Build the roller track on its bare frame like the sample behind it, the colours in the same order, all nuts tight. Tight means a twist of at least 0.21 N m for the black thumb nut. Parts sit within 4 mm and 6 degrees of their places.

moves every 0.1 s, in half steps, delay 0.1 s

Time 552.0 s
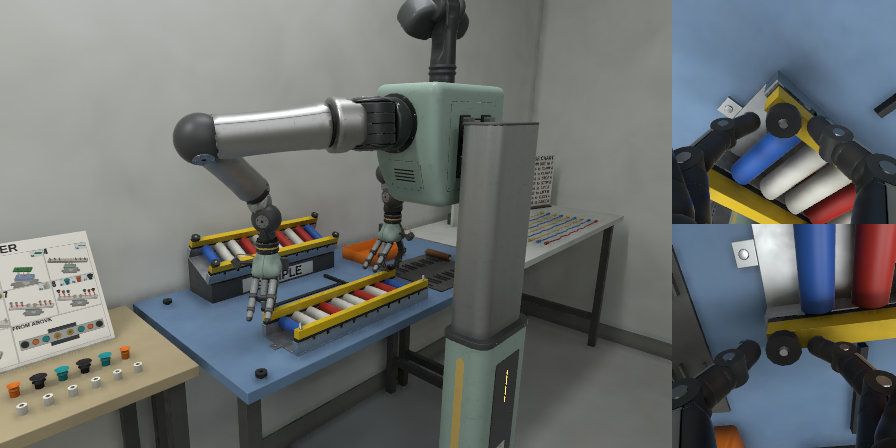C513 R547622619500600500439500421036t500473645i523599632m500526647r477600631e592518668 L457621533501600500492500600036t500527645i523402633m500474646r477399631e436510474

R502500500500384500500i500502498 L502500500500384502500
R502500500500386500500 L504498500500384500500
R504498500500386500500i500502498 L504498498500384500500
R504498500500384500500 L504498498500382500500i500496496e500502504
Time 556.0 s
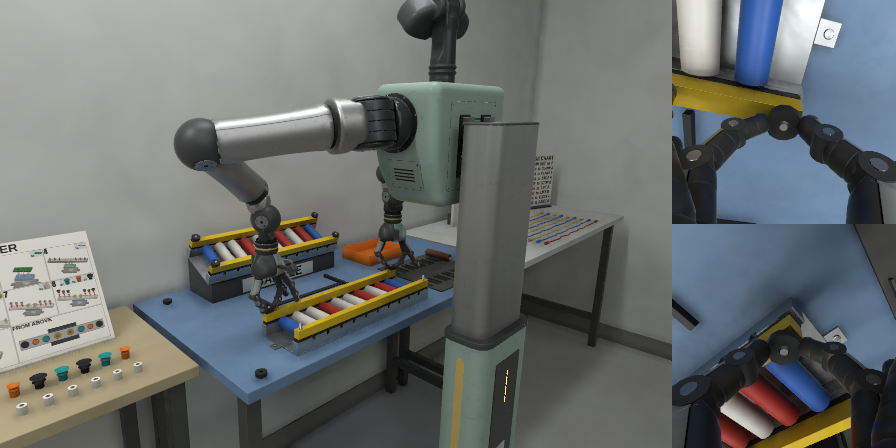C513 R548622619500600500600500494020t500481645i523588641m500518646r477584643e592517668 L457622533500600500422500437019t500519645i523419644m500482646r477413641e437513472

R502498500500612500500r500498501 L502498500498614500500
R502498500500612500500r500495503 L502498500498614500500
R502498500500604500500 L502498500500606500500
R500498500500566500500 L502498500500568500500
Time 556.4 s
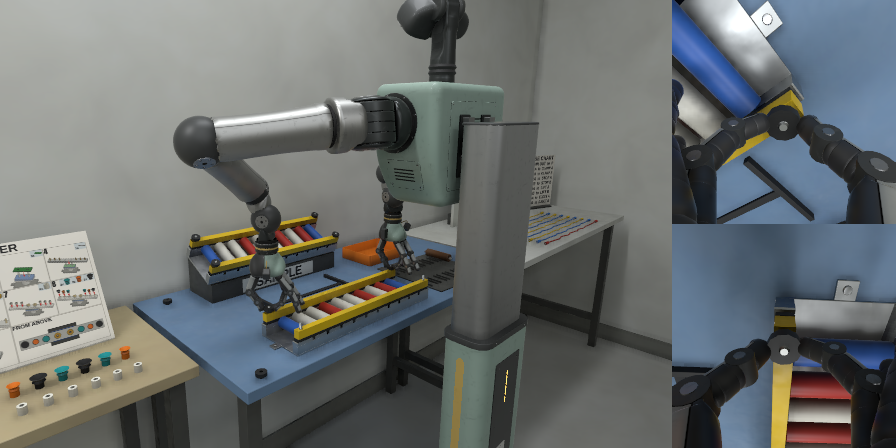C513 R548622619500600500570500429020t500481645i523588641m500518646r477583643e593519668 L457622533500600500400500507019t500519645i523420645m500482646r477414642e436512474

R500498500500524500500
L502498500500504502500
hold
hold
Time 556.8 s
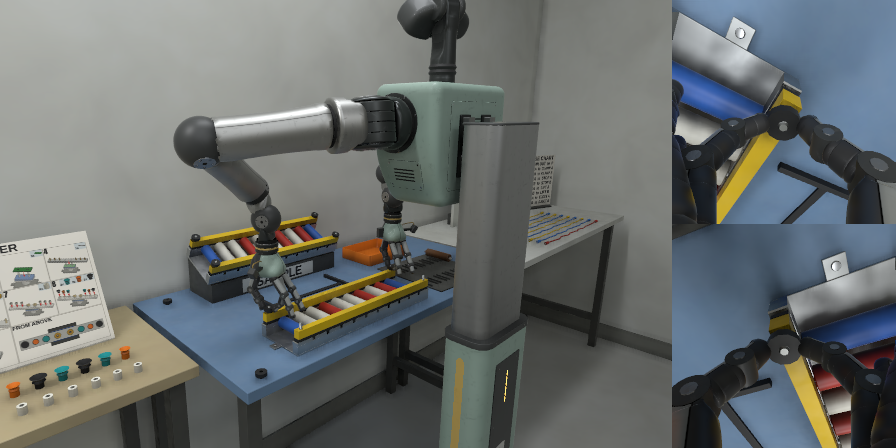C513 R548622619500600499547499411020t500481645i523588641m500518646r477580645e594520668 L457622533500600500407500536019t500519645i523420645m500482646r477414642e436512474

L502496498500522500500
L502496498500546500500
L502496500500554500500e496492502
L502496500500556500500
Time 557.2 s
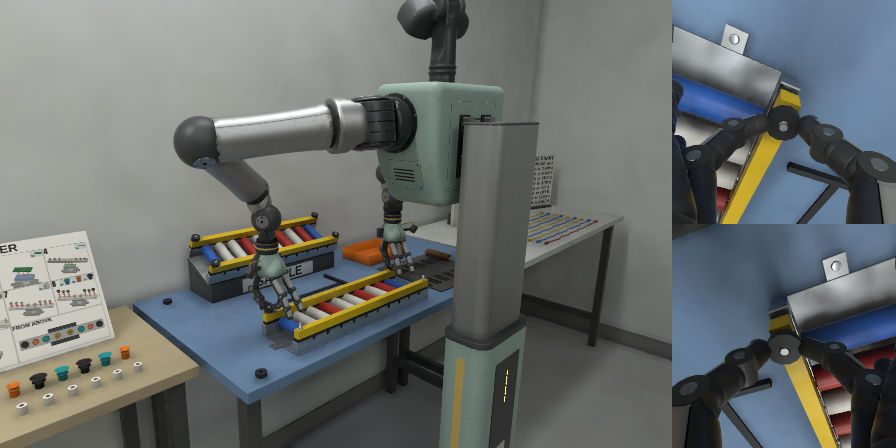C513 R548622619500600499547499412020t500481645i523588641m500518646r477580645e594520668 L457622533500600500417500555019t500519645i523420645m500482646r477414642e436511474

L502496500500554500500
L502496500500554500500
R502498500 L502496498500556500500
L502496498500556500500
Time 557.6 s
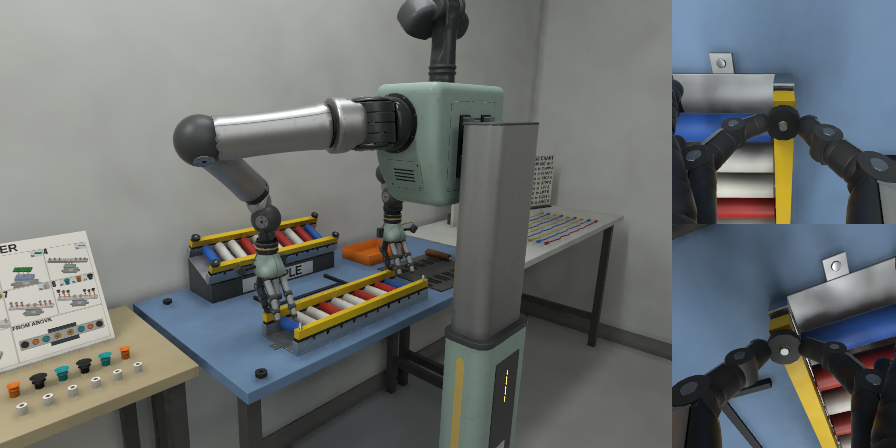C513 R548622619500600499547499412020t500481645i523588641m500518646r477580645e594520668 L457622533500600500445500584020t500519645i523420645m500482646r477414642e436511474

L502496498500556500500
L502496498500554502500e497490506
L502496498500554502500
L502498498500556500500
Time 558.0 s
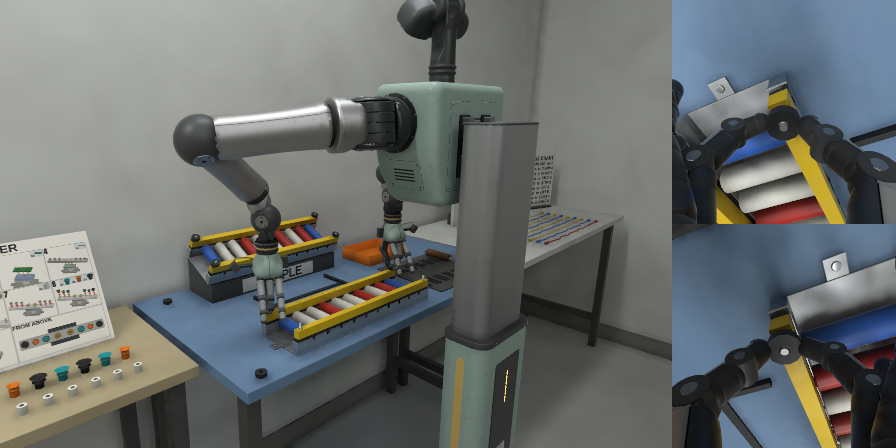C513 R548622619500600499547499412020t500481645i523588641m500518646r477580645e594520668 L457622533500600500483500599020t500519645i523420645m500482646r477414642e436510475

L502498498500556500500
L502496498500554500500
L502496500500542500500
L502498500500528500500
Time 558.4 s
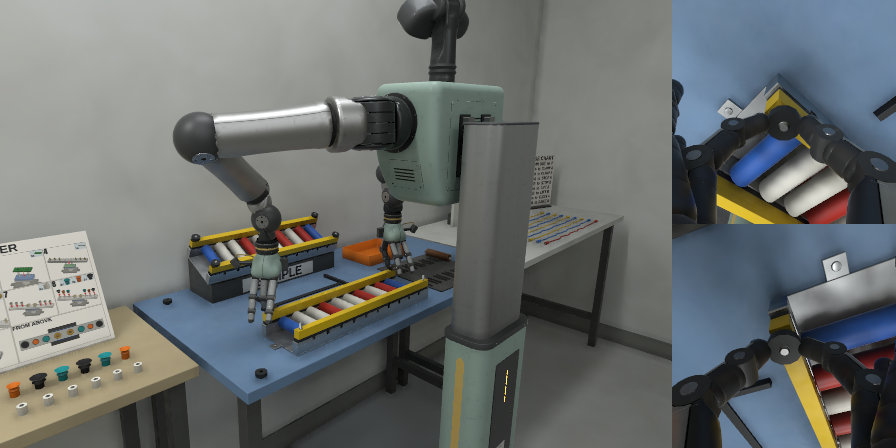C513 R548622619500600499547499412020t500481645i523588641m500518646r477580645e594520668 L457622533500600500521500598020t500520645i523420645m500482646r477414642e436510475

L502498500500492500500
hold
hold
hold
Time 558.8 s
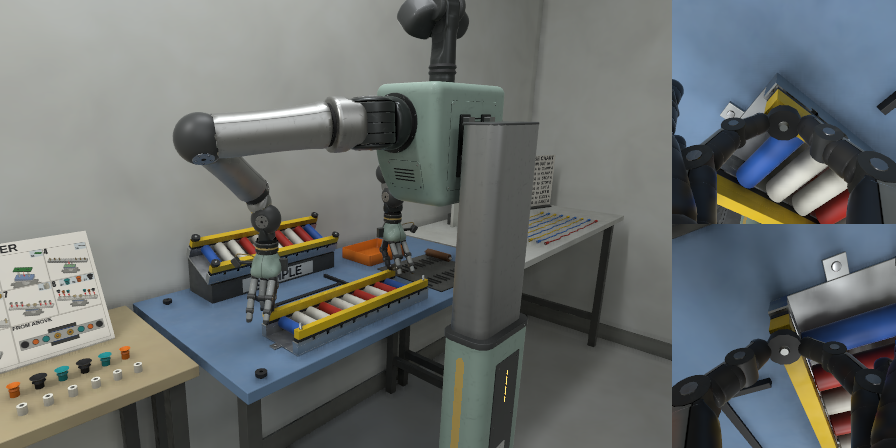C513 R548622619500600499547499412020t500481645i523588641m500518646r477580645e594520668 L457622533500600500520500598020t500519645i523420645m500482646r477414642e436510475

hold
R502500500500522500500
R502500500500546500500
R502498500500556500500
R502498500500556500500
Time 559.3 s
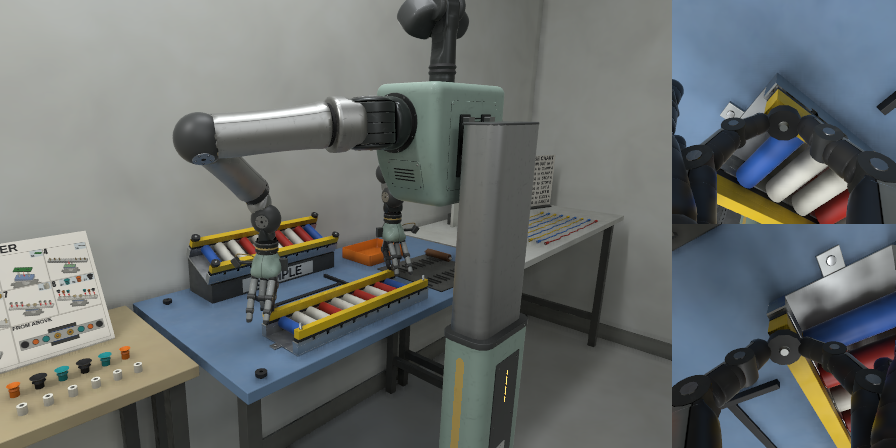C513 R548622619500600499532499405020t500481645i523588641m500518646r477580645e595521668 L457622533500600500520500598020t500519645i523420645m500482646r477414642e436510475

R502498500500556500500
R502498500500556500500
R502498500500554500500e498500498
R502498500500556500500
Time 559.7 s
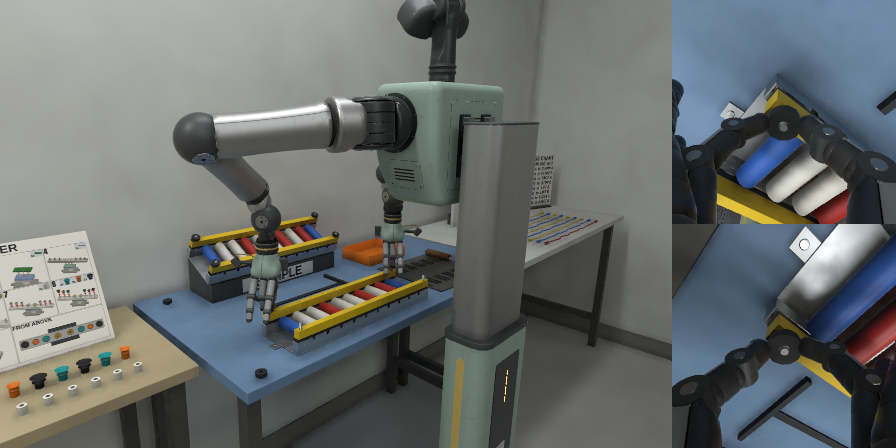C513 R548622619500600499486499401020t500481645i523588641m500518646r477580645e596522667 L457622533500600500520500598020t500519645i523420645m500482646r477414642e436510475

R502498500500556500500
R502498500500556500500
R500498500502556500500e494498501
R500498500502554500500e484484502
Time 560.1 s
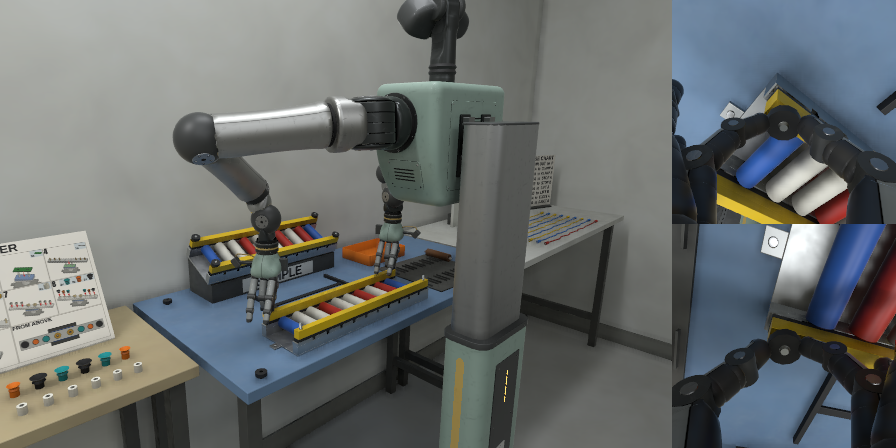C513 R548622619500600499448499415020t500481645i523588641m500518646r477580645e596523667 L457622533500600500520500598020t500519645i523420645m500482646r477414642e436510475

R500498500500540500500
R502498500500528500500
R502498500500498500500 L502498500500500500500
hold
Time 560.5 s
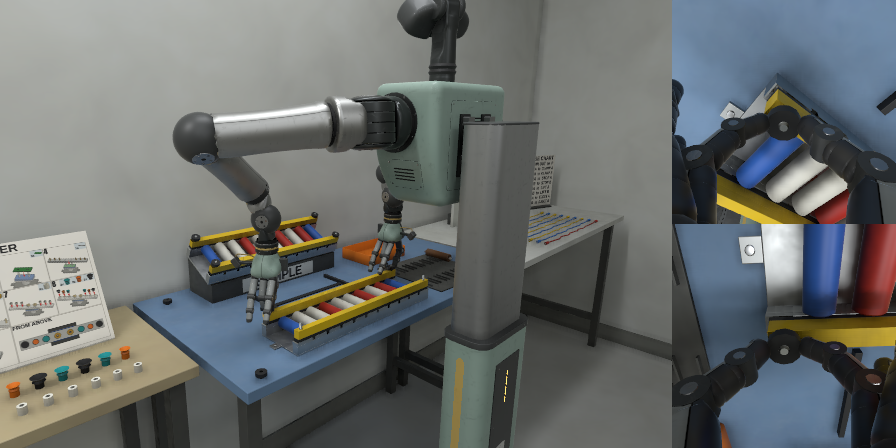C513 R548622619500600499429500430020t500481645i523588641m500518646r477580645e595521667 L457622533500600500520500598020t500519645i523420645m500482646r477414642e436510475

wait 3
Rt500519492m500470486 Lt500480491i500501500m500529486r500499499
Rt500508497m500487495 Lt500491497m500513496r500499500
Rt500499500m500500501 L502496500t500501500i500499500m500500501
Rm500501500 Li500499500m500499500
R502498500t500499500 Lt500501500r500501501
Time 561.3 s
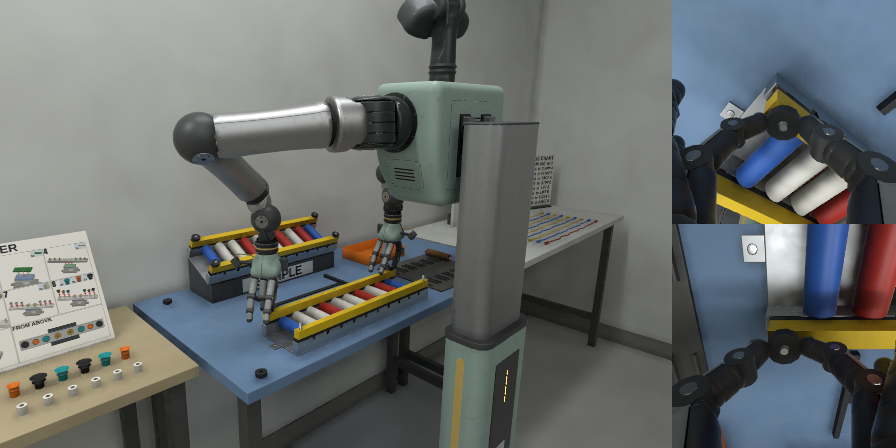C513 R548622619500600499433499426023t500479645i523588641m500520647r477580645e595521667 L457621533500600500519500598023t500521645i523420645m500480647r477413641e436510475

Rm500500499 Lm500500499
Rt500498500m500501500 Lt500502499m500499499
Rt500494500i500503498m500505500r500505497 Lt500506499i500495497m500495499r500497498
Rt500490499i500508494m500509499r500512493 Lt500510500i500488493m500491500r500495496
Rt500493500i500511491m500507500r500516489 Lt500507500i500483489m500493500r500489492
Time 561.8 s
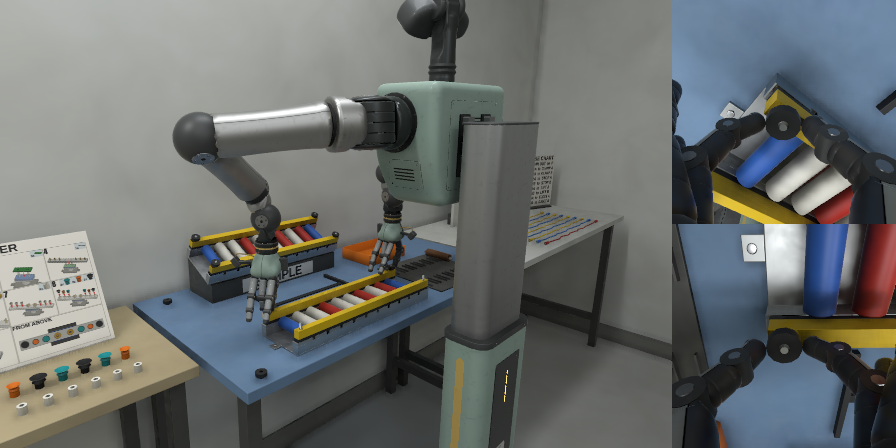C513 R548621619500600499432500427033t500474645i523590639m500525647r477584642e595521667 L456621533500600500520500598033t500526645i523416642m500475646r477413641e436510475

Rt500496500i500511491m500504500r500516489 Li500484489m500497500
Ri500508493r500511492 Li500489491
Ri500505496r500507494 Li500493494
Ri500503498m500499500r500503497 Lr500496497
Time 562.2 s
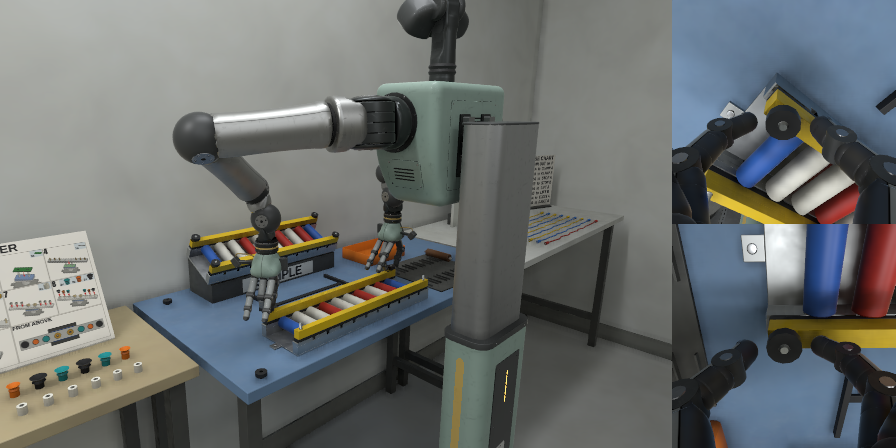C513 R548621619500600499432500426041t500470645i523601631m500529647r477601631e595521667 L456621533500600500520500598040t500530645i523400631m500472646r477405636e436510475

Rr500502498 Li500497498r500496497
Rr500504496 Lr500496497
R502496500r500504496 Lr500496496
R504480500 L504482500r500496496
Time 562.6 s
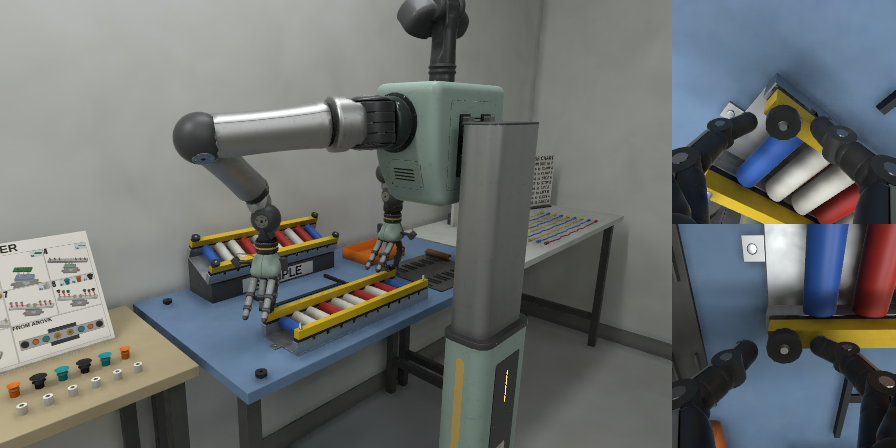C513 R548621619500600499432500426040t500470645i523602629m500528647r477599632e595521667 L457621533500600500520500598040t500530645i523397629m500472646r477401633e436510475

R506458503r500504496e501464506 L504462502
R526458517500502500500r500504496e523448510 L516460514500498500500
R550472537500506500500e565454509 L534472533500496500500r500498499
R581488556500508500500 L557486558500494500500
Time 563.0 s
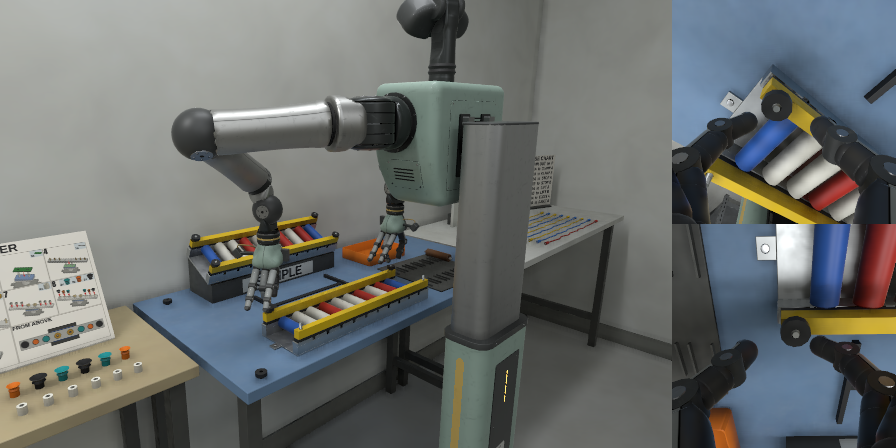C513 R553614623500600500431500428040t500470645i523602629m500528647r477599632e602513669 L460615537500600500518500598040t500530645i523397629m500472646r477398629e435508478

R602496569500510500500 L577494582500492500500
R613500578500510500500r500504496 L586500589498492500500
R614498582500510500500 L586500589500492502500e501512655
R611498580500512500500 L586500585500490500500
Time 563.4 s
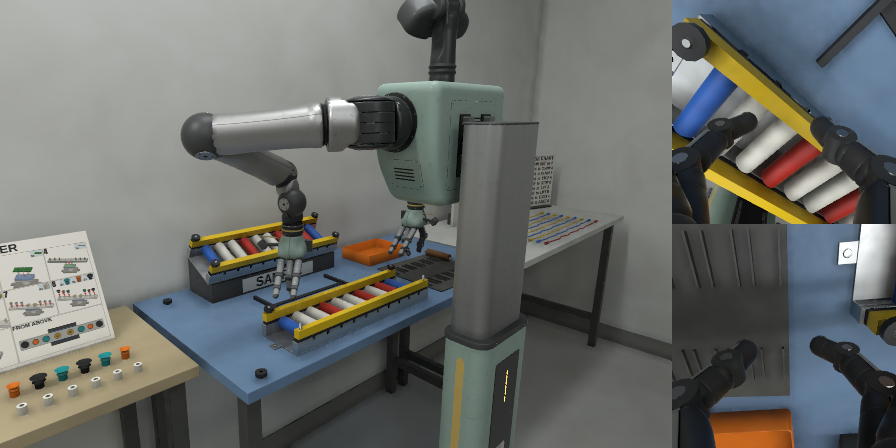C513 R575614640500600499426499433040t500470645i523602630m500528647r477599633e637509663 L476614556500600500512500599040t500530645i523397629m500472646r477397629e432511507

R609498579502512500500r500504496 L584500585500490500500
R607500579502510500500 L582500588500490500500
R607500577502510500500 L580496592502492500500e551490635
R609500575500512498500r500504496 L580496590502492500500e560480628
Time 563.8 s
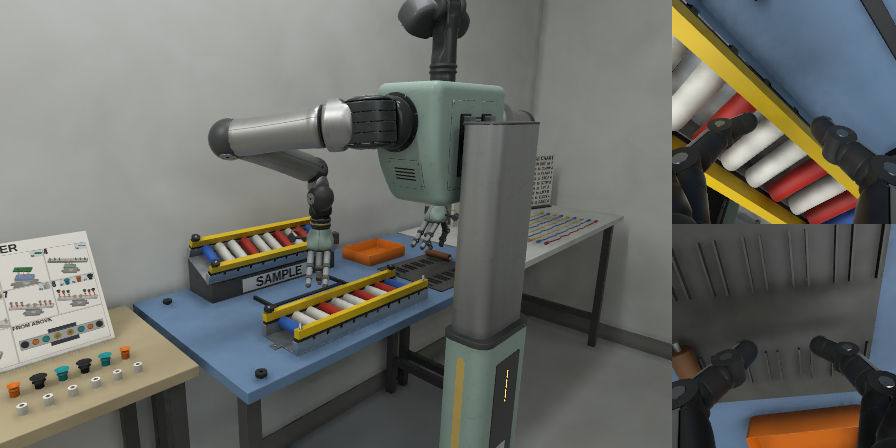C513 R598614658499600500420499439040t500470645i523602630m500528647r477598633e663507647 L494614575500600500505500600040t500530645i523397629m500472646r477397629e440513538

R607498575500512498500 L580498588502490500500e566498609
R607496577502510500500 L584500587502490498500e575514598
R603496575502510500500r500504496 L582500588500492500500e576508590
R603496575502512500500 L582498590500492500500e591490593
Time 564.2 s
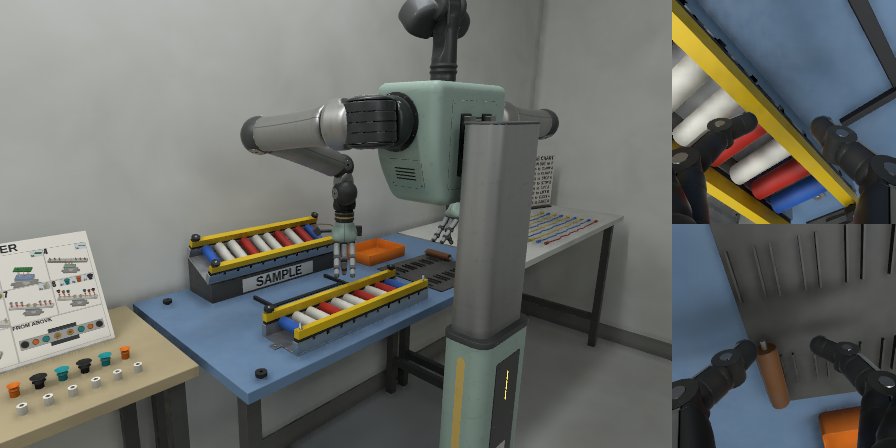C513 R621614675499600499416499446040t500470645i523602630m500528647r477598633e673506636 L512614596500600499498501600040t500530645i523397629m500472646r477397629e455513561

R601496575502512500500 L580496592502490500500e593486582
R583496561502508498500 L580496590502490500500e594494570
R557498540502506498500r500506494 L581496582502492500500
R528498519 L563496562502494500500
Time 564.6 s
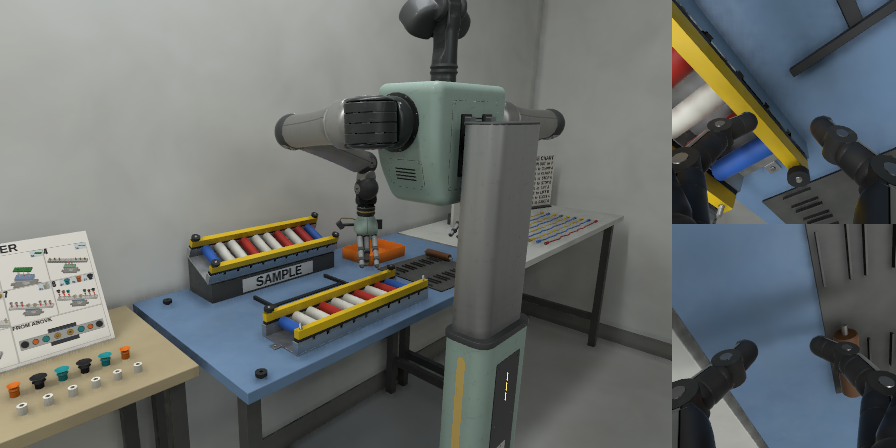C513 R639614689499600500412499452040t500470645i523602630m500528647r477598633e674506634 L529614616500600499491501600040t500530645i523397629m500472646r477397629e475511577

Rr500504496 L541498540502496500500
Rr500504496 L520498518
L506498503
Rr500504496
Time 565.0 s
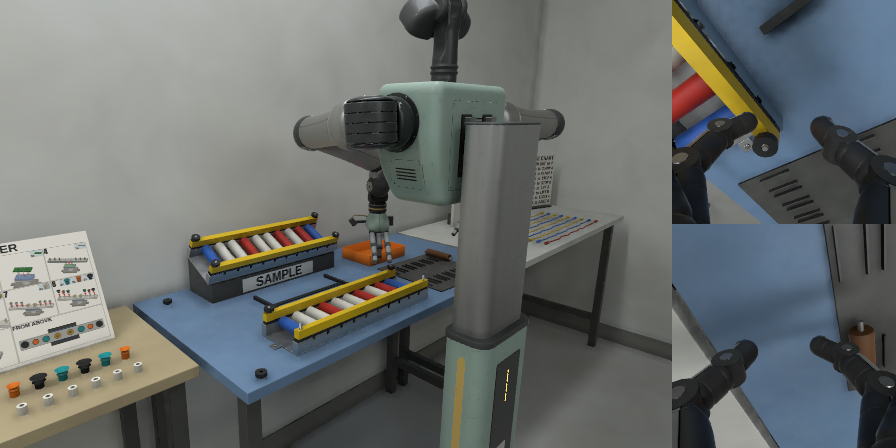C513 R640614690500600500412500452040t500470645i523602630m500528647r477598633e674506634 L535614622500600500489500599040t500530645i523397629m500472646r477397629e483512581

R500498498
hold
hold
Rr500504496 L498498496
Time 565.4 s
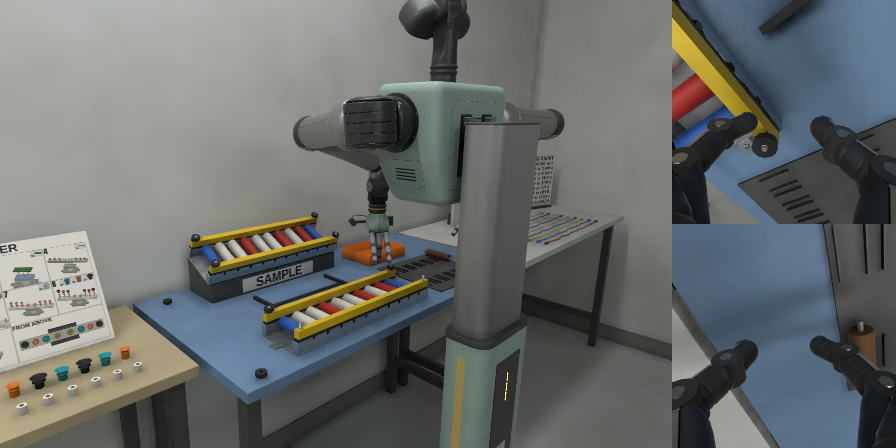C513 R640614690500600500412500452040t500470645i523602630m500528647r477598633e674506634 L535614622500600500490500599040t500530645i523397629m500472646r477397629e482512581

R497496494 L497498494
L497498494
hold
Rr500506494
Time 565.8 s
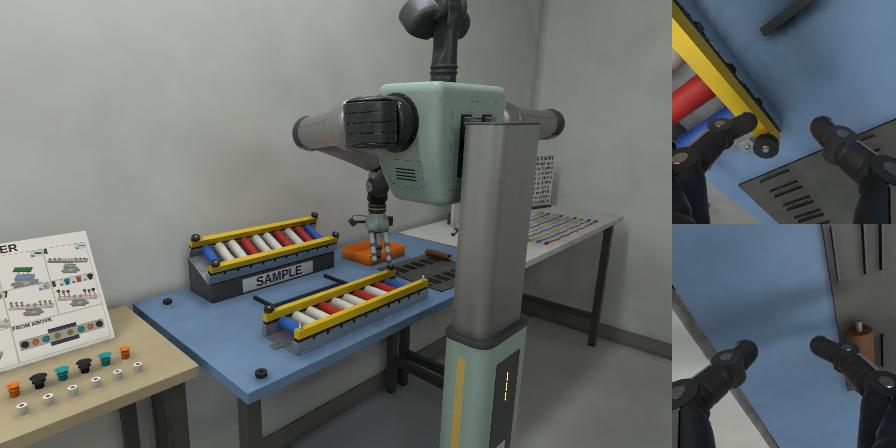C513 R640613690500600500412500452040t500470645i523602630m500528647r477598633e674506634 L535614621500600500490500599040t500530645i523397629m500472646r477397629e482512580

hold
Rr500504496 B501503498
Rr500504496 B503512490
B508527479
Rr500504496 B512541468
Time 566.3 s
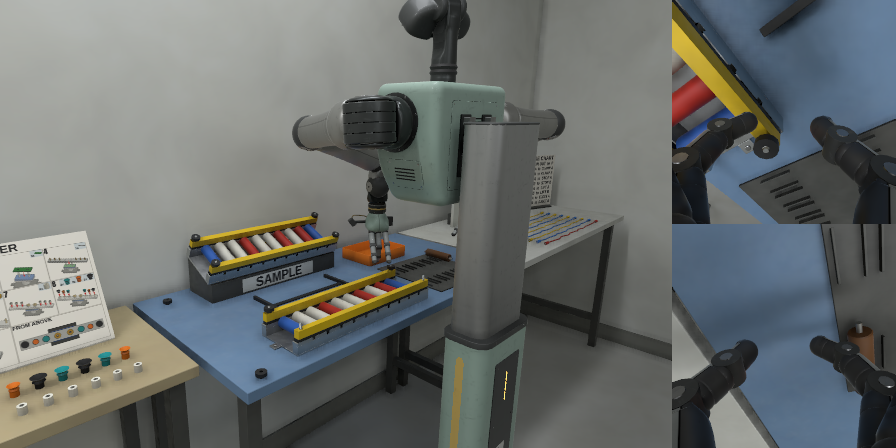C513 R641614688500600500411500454040t500470645i523602630m500528647r477598633e672506629 L534614621499600500492500600040t500530645i523397629m500472646r477397629e478512580

B515549462
B516551461
B514545465
Rr500504496 B510535472
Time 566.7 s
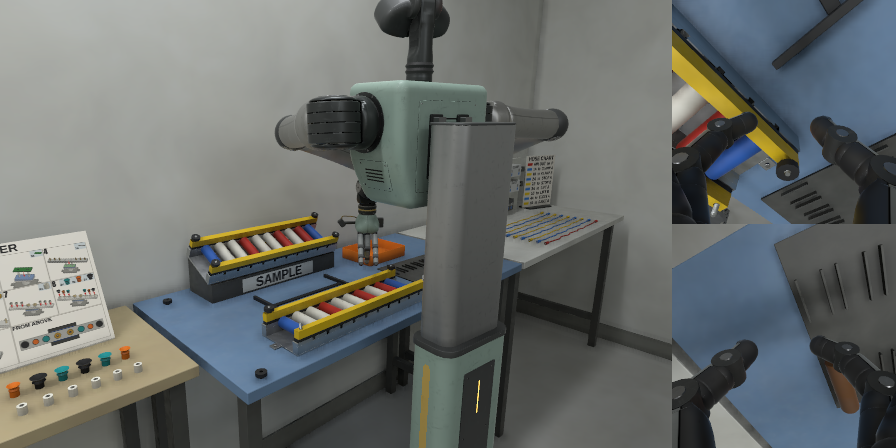C513 R636612669500600501407501464040t500470645i523602630m500528647r477598633e663506608 L523614615500600500502500600040t500530645i523397629m500472646r477397629e465512581

B506519484
hold
hold
Rr500504496
